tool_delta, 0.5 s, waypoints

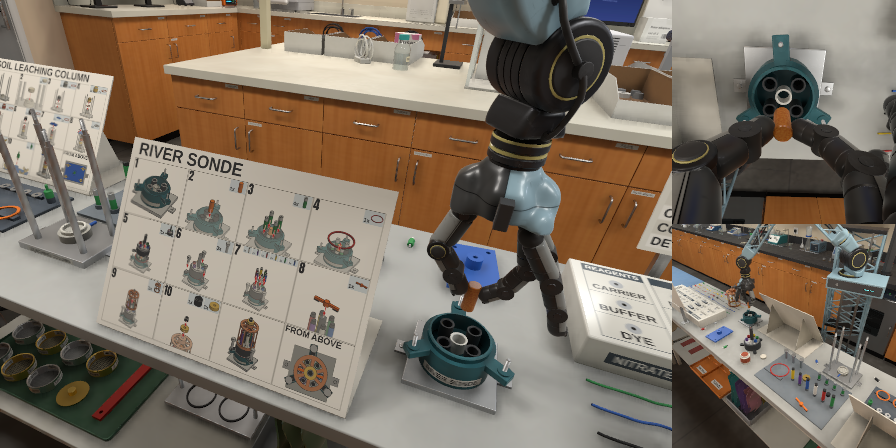R 204 324 403, 0 100 0, 93 0 -36, 12, tips 0 -20 175, 30 98 175, 0 15 177, -30 98 175. Base. Camera 480, 3 51 86, 100 -6 0

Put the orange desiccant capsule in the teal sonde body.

R500500546496500500488t500510497i500500500m500485493r500500500 B500500500
